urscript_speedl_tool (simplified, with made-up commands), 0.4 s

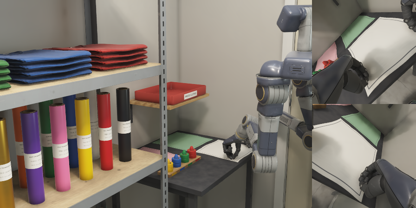R 512 717 2052, 2 100 -1, -80 2 60, 0, tips 16 40 121, 23 50 123, 6 55 123, -9 40 62, -21 39 56. L 380 717 1882, 1 100 -1, 68 -2 -73, 0, tips 17 -42 120, 22 -52 123, 6 -48 121, -10 -40 62, -21 -40 56. Base. Camera 1490, 0 22 97, 100 2 0

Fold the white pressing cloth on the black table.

right: speedl(in_tool([0.000, 0.000, 0.000, 0.00, 0.00, 0.00]), a=5)
right: rq_move(255)
right: set_thumb([0.000, 0.014, -0.001])
right: set_index([-0.002, -0.015, 0.000])
right: set_middle([-0.001, -0.015, 0.001])
right: set_ring([0.000, 0.000, 0.000])
right: set_little([0.000, 0.000, 0.000])
left: speedl(in_tool([0.000, 0.000, 0.000, 0.00, 0.00, 0.00]), a=5)
left: rq_move(255)
left: set_thumb([-0.005, 0.026, 0.017])
left: set_index([0.004, -0.010, 0.012])
left: set_middle([0.001, -0.009, 0.014])
left: set_ring([0.000, 0.000, 0.013])
left: set_little([-0.001, 0.003, 0.010])
set_base([0.000, 0.000, 0.000])
